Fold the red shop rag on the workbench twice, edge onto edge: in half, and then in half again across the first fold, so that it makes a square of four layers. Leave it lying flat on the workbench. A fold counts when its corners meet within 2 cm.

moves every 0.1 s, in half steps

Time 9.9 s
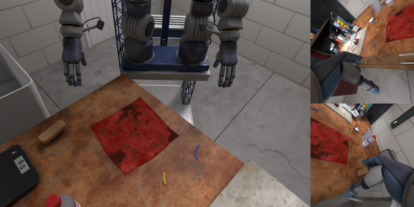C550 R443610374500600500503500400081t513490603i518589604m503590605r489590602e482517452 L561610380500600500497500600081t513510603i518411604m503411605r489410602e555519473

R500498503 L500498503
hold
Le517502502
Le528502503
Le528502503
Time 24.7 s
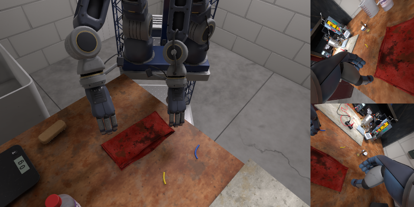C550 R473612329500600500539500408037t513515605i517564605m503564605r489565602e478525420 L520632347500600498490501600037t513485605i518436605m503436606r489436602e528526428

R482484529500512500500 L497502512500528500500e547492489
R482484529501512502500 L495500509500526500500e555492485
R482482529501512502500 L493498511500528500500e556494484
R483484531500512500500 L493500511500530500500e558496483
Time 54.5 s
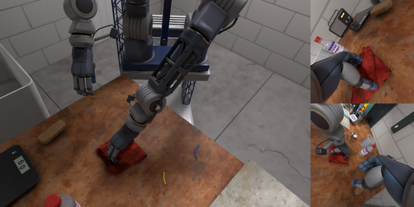C550 R457604354500600500502500400037t513515605i517564605m503564605r489565602e482518445 L479649326498600499575502567071t512503604i518419605m503419605r489419602e548552385

L496502498t501507499i500497500m500493500
L497502500t501508498i500495500m500492500r500495500
L497502500t501507498m500493500
L496502498t501507497i500496499m500492500r500495500
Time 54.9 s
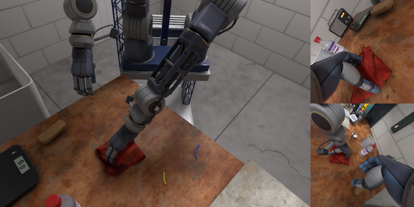C550 R457604354500600500502500400037t513515605i517564605m503564605r489565602e482518445 L478650325498600499575502567081t513510603i518413605m503411605r489414602e547553385

L496502498502500499500t500503499i500497499m500494500
L497500500t499499501
Li500497499m500498500
Lm501500500
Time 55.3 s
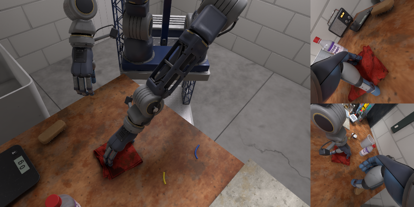C550 R457604354500600500502500400037t513515605i517564605m503564605r489565602e482518445 L478650325498600499575502567081t513512603i518410604m503405605r489410602e547554384

Lt500498501i500501500m500502500
Lm500503500
Rt500494500i500506500m500506500r500506500 L498498501m500503500
R502502499500498500500t500488500i500512500m500512500r500512500 L500484503499500498500m500504500
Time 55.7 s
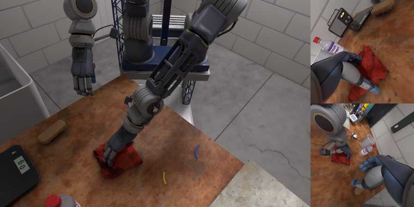C550 R457604354500600500502500400042t513512605i518567605m503567605r489567602e482518445 L477649325498600499575502567081t513510603i518411604m503407605r489410602e547554384

R502506493t500488500 L502466503
R506516472500492500500 L510440497500500497500e539488508
R511528449500486500500 L521424491
R515536432500482500500 L539432485502500499500
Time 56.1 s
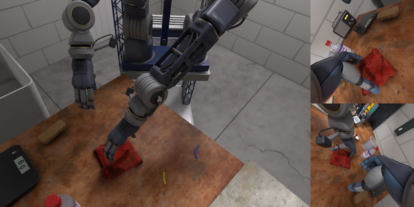C550 R459610346500600501510501400061t513502605i518576605m503576605r489576602e480519437 L481636323500600499575501567081t513510603i518411604m503410605r489410602e554551386

R518538422499480498500 L552446479502500499500
R518544422499480498500 L558460477
R518548425500482500500 L560470479
R516554429498482501500 L560474479
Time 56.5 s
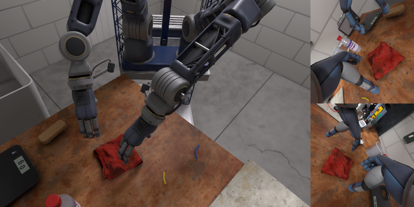C550 R462620328500600501524501403062t513502605i518576605m503576605r489576602e476526418 L494628318500600500574500567081t513510603i518411604m503410605r489410602e566551387

R515560435497482500500 L557478478
R511560443499486498500 L554484481
R512556450500488500500 L548488483
R510544464498490501500 L539492488
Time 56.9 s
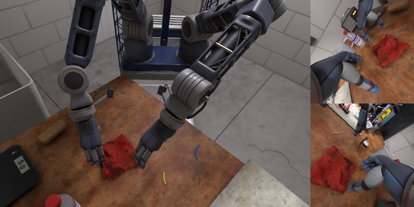C550 R465633316500600501535501406062t513502605i518576605m503576605r489576602e470536402 L505625314500600500574500567081t513510603i518411604m503410605r489410602e575553388

R506530478498494501500 L527496492
R503516490 L513498497
hold
R500498500499500498500
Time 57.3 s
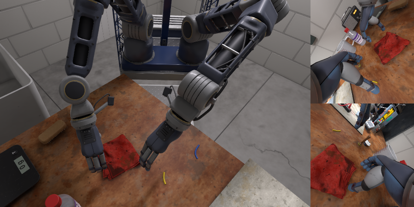C550 R466637313500600500537500407062t513502605i518576605m503576605r489576602e469539398 L508625313500600500575500567081t513510603i518411604m503410605r489410602e578554388

hold
R500498503
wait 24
Lt500498501i500501501m500503501r501501500
R500498500500498500500 L498498501t500484501i500516501m500513500r501512500
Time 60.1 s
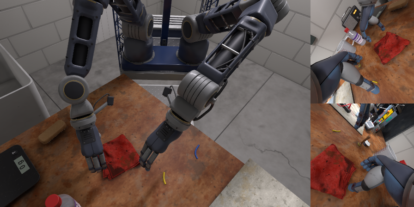C550 R466636313500600500537500407062t513502605i518576605m503576605r489576602e468539398 L508625313500600500574500567081t513510603i518411604m503410605r489410602e578554388

R498498501500496500500 L496500501500502500500t500489501m500513500
R498500501501492502500 L491502502t500489500m500512500r500511500
R497502500501488502500 L486506501500504500500i500510500m500512500r500511500
R495504497501486502500 L483510501500506500500t500498499i500513500m500512500r500511500
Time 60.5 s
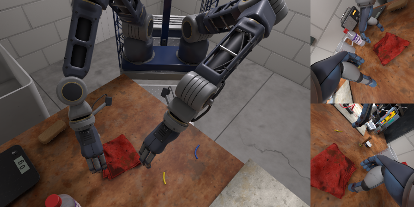C550 R465637313500600501542501409062t513502605i518576605m503576605r489576602e468540397 L506626313500600500576500565057t513496606i518428605m503425605r490424602e577555387

R492504496500484500500 L478514502500506500500t500497498i500512500m500512500r500511500
R492508496503480500500 L476520501500506500500t500491500i500505500m500511500r500512500
R492510496501478502500 L474522500500506500500t500489500i500504500m500505500r500505500e490526480
R493510495501478502500 L474526500500508500500t500489500m500505500r500506500
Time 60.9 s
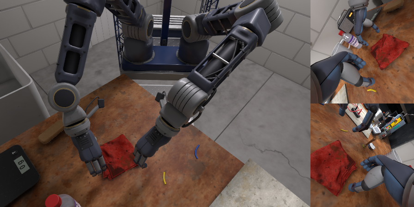C550 R463639312499600502555502416062t513502605i518576605m503576605r489576602e465544394 L500631312501600500579499562038t513490605i517439605m503439605r490438603e574559383

R492510496501476502500 L472528499498508501500t500500499i500502500m500501500
R492512496501476502500 L470530501498508501500t500494499i500506499m500504499
R492512496501478502500 L473528501500508500500t500496500i500501500m500501500
R493512495501480502500 L477528500500506500500
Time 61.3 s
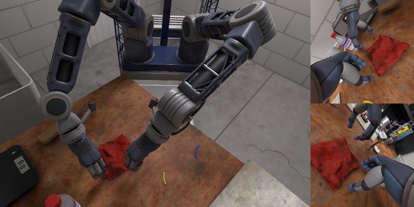C550 R462642310497600503569504428062t513502605i518576605m503576605r489576602e462549390 L494638312500600500583500556028t513483604i517444605m504442605r490440603e571565379

R495510497501482502500 L480526500499506498500t500497500i501500500
R494508499501484502500 L481522502500506500500t501487497i500506498m500504499
R494506499500488500500 L486516501t500499500i500499500m500499500
R497506500500492500500 L490512500500502500500m500499500
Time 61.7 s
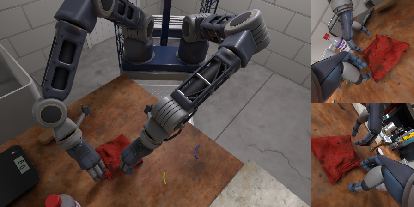C550 R460644309496600503577505436062t513502605i518576605m503576605r489576602e460553388 L490643312500600500584500554018t513475603i518446604m504443605r490441603e568569377

R499502498500496500500 L494506502
R500498500500498500500 L497500502
hold
L501498502
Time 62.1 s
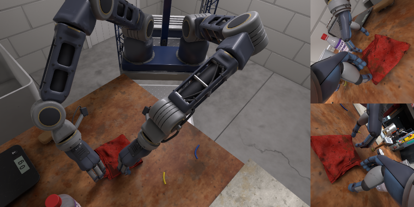C550 R460645309496600503578505438062t513502605i518576605m503576605r489576602e460554387 L489644312501600500585499553026t513480604i518442605m503441605r490441603e567569376

hold
hold
hold
R501506502 L501510502498502501500
R503514500 L503522500
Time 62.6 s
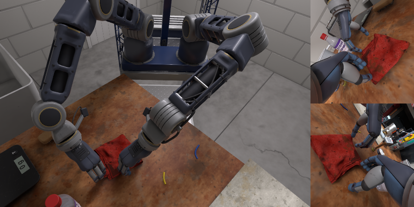C550 R460646309496600503578505438062t513502605i518576605m503576605r489576602e459554387 L489646311500600500585500552026t513480604i518442605m503441605r490441603e568570376

R503518500 L503524500
R503514500 L501518502
R501510502 L501512502
R501506502 L501506502
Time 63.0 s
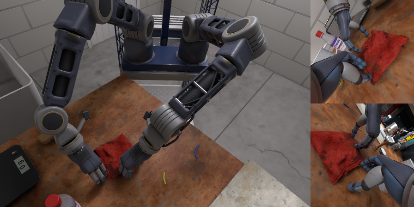C550 R460649309496600503578505438062t513502605i518576605m503576605r489576602e459556386 L490649311500600499585500552026t513480604i518442605m503441605r490441603e568572375

R503504500
R504502499
R507502499
R509502498
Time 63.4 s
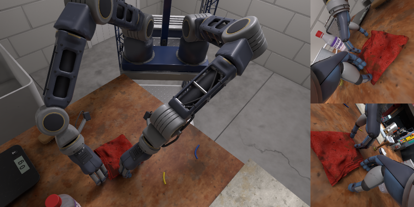C550 R461649308496600503578505438061t513502605i517575605m503575605r489576602e459556385 L490649311500600499585500552026t513480604i518442605m503441605r490441603e568572375

R509502498m501502500 Li500499500
R509502498i500502501
R509502498
R509502498m500501500 L501502502
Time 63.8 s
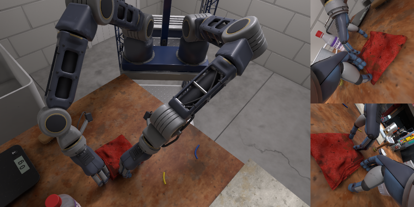C550 R463649307496600503578505438062t513502605i517576606m504577605r489576602e460557385 L490650311500600499585500552026t513480604i518442605m503441605r490441603e568572375

Ri501502500 Li500499501
R504502502m499499500
Ri501502499
Lt499500500
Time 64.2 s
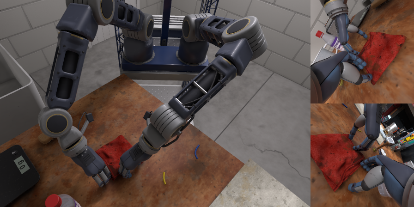C550 R463649307496600503578505438062t513502605i518576606m503577605r489576602e460557385 L489649311500600499585500552026t513480604i518442606m503441605r490441603e567572375

Li500498500
hold
L502498503
L504490502502498499500
Rm501500500 L508478501i500498500
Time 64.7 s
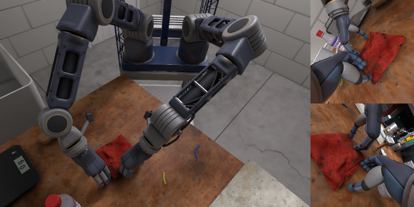C550 R464649307496600503578505438062t513502605i518577605m503576605r489576602e460557385 L490648311500600500585500553027t512480604i518440605m503441605r490441603e568572375

L508470501i500499500
L510472503i500501500
L507480502
hold
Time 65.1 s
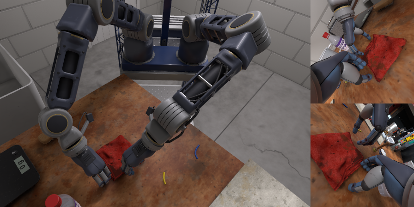C550 R464649307496600503578505438062t513502605i518577605m504576605r489576602e460557385 L492643311500600500585500553027t512480604i518441605m503441605r490441603e569569376

hold
Ri499500500 L501498502
Rm499500500
hold
R500496503501498502500 L503496500498502501500
R498486504500500500500 L506490501
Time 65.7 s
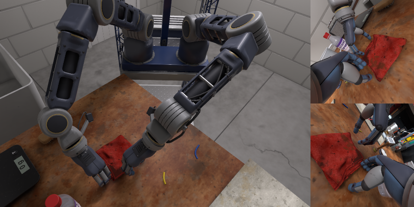C550 R463649307496600503579505439062t513502605i517577605m503576605r489576602e460557385 L492643311500600500585500552027t512480604i518441605m503441605r490441603e570569377

R499472506498502497500i501499500e505484509 L511486501
R498462514495506494500 L517484502t501500500
R503460523491510492500 L517486502
R502466529491512492500 L514488502
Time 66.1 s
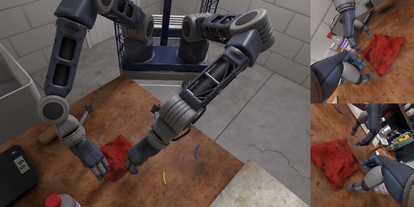C550 R464641310501600498575498434062t513502605i518576605m503576605r489576602e460551390 L495640311500600500585500552027t513480604i518441605m503441605r490441603e572568378

R501472527494512492500 L510490500
R502482519495508494500 L506494501
hold
R500498503
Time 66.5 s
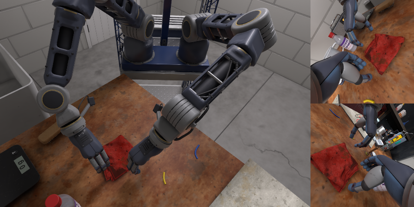C550 R464639313504600496572494430062t513502605i518576605m503576605r489576602e458546395 L496640311500600500585500552027t513480604i518441605m503441605r490441603e574568378

hold
hold
R504500499504512505500
R508502497506524511500
R511506494508528514500
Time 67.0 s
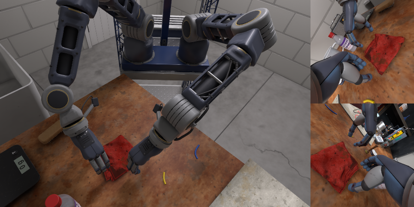C550 R465639313500600498565498424062t513502605i518576605m503576605r489576602e461545395 L496640311500600500585500552027t513480604i518441605m503441605r490441603e573568378

R508512494511530514500
R509514493513532513500
R509514493513532513500
R508512494511530511500
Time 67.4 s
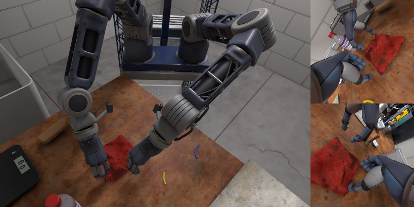C550 R466642311492599507548510413062t513502605i518576605m503576605r489576602e473544391 L496640311500600500585500552027t513480604i518441605m503441605r490441603e573568378

R506512495510526510500
R506516498508516507500
R503520500
R498516501
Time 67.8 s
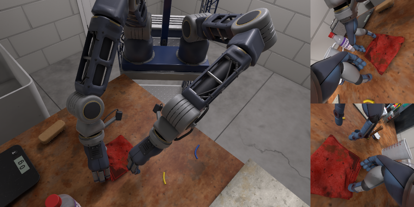C550 R467646310488598515533519407062t513502605i518576605m503576605r489576602e481547388 L496640311500600500585500552027t513480604i518441605m503441605r490441603e573568378

R500512503497498500500t500498500i500503500m500503500r500503500
R500508503493494498500
R500502503490490497500t500495500i500505500m500505500r500505500
R501504504490488497500i500506500
